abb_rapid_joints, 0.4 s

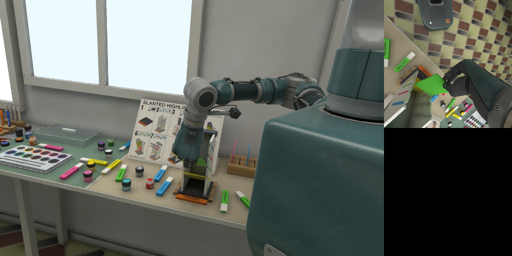R joints 97 53 -95 122 83 -86 -61, 469 -176 213, 54 -47 -69, -39 59 -71, 0, tips 16 41 123, 24 53 125, 7 53 125, -10 43 56, -22 42 51. Torso joints 706. Base. Camera 0 347 542, 63 -71 -32, -72 -69 8
MoveAbsJ [97.2,52.7,-94.9,122.1,82.9,-85.9,-61.2], vmax, fine, tool0;
g_MoveTo 0.0;
Set_thumb [15.7,40.9,123.0];
Set_index [24.1,52.9,125.3];
Set_middle [6.6,52.9,125.0];
Set_ring [-9.9,43.2,56.0];
Set_little [-21.9,41.9,50.6];
Set_torso [706.5];
Set_base [0.0,0.0,0.0];

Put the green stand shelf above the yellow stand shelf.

MoveAbsJ [96.4,53.5,-95.4,121.1,82.0,-85.4,-62.5], vmax, fine, tool0;
Set_thumb [23.4,83.0,94.9];
Set_index [17.2,28.6,111.9];
Set_middle [3.7,29.7,109.0];
Set_ring [-10.2,42.7,55.9];
Set_little [-21.5,41.9,50.5];
Set_base [0.1,0.0,0.0];
